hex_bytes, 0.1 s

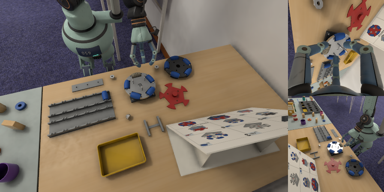R 15 469 453, 17 84 -52, 9 -54 -84, 45, tips 0 -30 146, 26 15 146, -27 15 146. Base. Camera 572, 2 86 50, 100 -3 0

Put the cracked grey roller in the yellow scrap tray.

745794847748801760AD58007F480C800800800800800800800800800
